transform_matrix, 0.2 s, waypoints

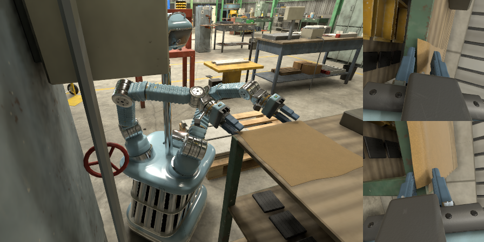R 164 425 902, 30 89 -34, 27 27 93, 31. L -19 609 901, 29 89 -35, 27 28 92, 30. Camera 860 537 1311, -78 -39 -48, -45 89 -1
right matrix: -0.917 0.268 0.295 0.164 0.365 0.267 0.892 0.425 0.161 0.926 -0.343 0.902; gripper: 0.031
left matrix: -0.919 0.266 0.291 -0.019 0.362 0.279 0.889 0.609 0.155 0.923 -0.353 0.901; gripper: 0.030

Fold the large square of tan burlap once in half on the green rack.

right matrix: -0.918 0.261 0.297 0.158 0.364 0.265 0.893 0.419 0.154 0.928 -0.338 0.905; gripper: 0.007
left matrix: -0.919 0.269 0.288 -0.022 0.359 0.273 0.892 0.606 0.162 0.924 -0.348 0.905; gripper: 0.006
